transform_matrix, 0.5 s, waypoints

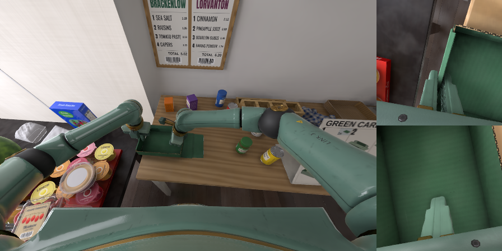R 430 84 16, 3 38 -93, 100 -6 1, 0. L 439 236 39, 2 11 -99, -6 -99 -11, 8. Base. Head 0 54. Camera 119 -1 590, 59 0 -81, 0 -100 0
right matrix: 0.053 0.998 0.033 0.430 0.925 -0.062 0.375 0.084 0.376 0.011 -0.926 0.016; gripper: 0.000
left matrix: 0.998 -0.062 0.020 0.439 -0.064 -0.992 0.110 0.236 0.013 -0.111 -0.994 0.039; gripper: 0.008
base: 0.000 0.000 0.000
head: -0.001 0.948

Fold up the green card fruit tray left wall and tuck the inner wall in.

right matrix: 0.057 0.998 0.022 0.430 0.928 -0.061 0.367 0.084 0.368 -0.001 -0.930 0.008
left matrix: 0.998 -0.061 0.006 0.438 -0.062 -0.996 0.061 0.233 0.003 -0.061 -0.998 0.031; gripper: 0.022
